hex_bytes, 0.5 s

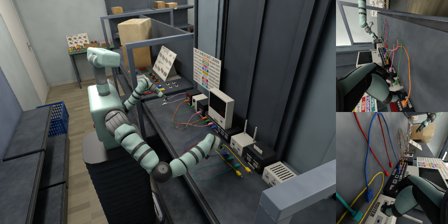R 261 811 889, 69 71 14, -20 0 98, 20, tips 13 16 104, 13 62 106, 5 36 62. L -70 766 1414, 56 72 40, -58 0 81, 14, tips 13 -21 104, 13 -58 105, 5 -37 62. Base. Camera 882, -4 53 85, 100 7 0

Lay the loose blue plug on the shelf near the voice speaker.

8A080992B871806872C06800800800800800800800800800800800800800800800D19800800800800800800800800800800800800
